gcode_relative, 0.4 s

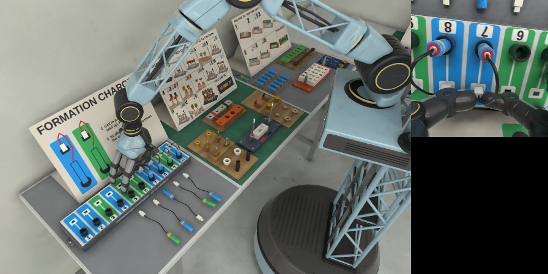R 734 382 51, 1 4 -100, 26 97 4, 4, tips 0 -16 158, 30 98 175, 0 12 160, -30 94 176. Base. Camera 245 956 915, 27 -66 -70, -92 -38 1

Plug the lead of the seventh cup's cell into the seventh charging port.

G91 G1 X0.2 Y-0.1 Z6.6 A0.0 B0.0 C0.0 S0.0
